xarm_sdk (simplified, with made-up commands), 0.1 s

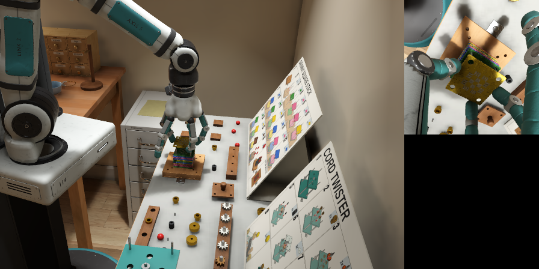R 391 199 94, -1 2 -100, 99 -12 -1, 54, tips 0 -34 146, 89 -29 145, 22 30 146, -20 28 146, -89 -28 145. Base. Camera 748 -686 658, -28 82 -49, 94 34 3
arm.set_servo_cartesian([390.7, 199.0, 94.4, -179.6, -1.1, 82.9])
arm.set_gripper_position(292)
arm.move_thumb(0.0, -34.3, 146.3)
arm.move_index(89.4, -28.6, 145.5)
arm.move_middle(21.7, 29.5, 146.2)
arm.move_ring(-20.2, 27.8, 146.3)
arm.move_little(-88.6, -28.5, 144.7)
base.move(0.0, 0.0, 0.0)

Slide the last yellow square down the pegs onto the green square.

arm.set_servo_cartesian([390.3, 199.3, 91.9, -179.6, -1.6, 83.1])
arm.set_gripper_position(213)
arm.move_thumb(0.0, -28.1, 144.2)
arm.move_index(89.2, -28.5, 145.6)
arm.move_middle(17.1, 22.7, 143.6)
arm.move_ring(-17.6, 25.2, 145.2)
arm.move_little(-89.3, -28.9, 144.6)
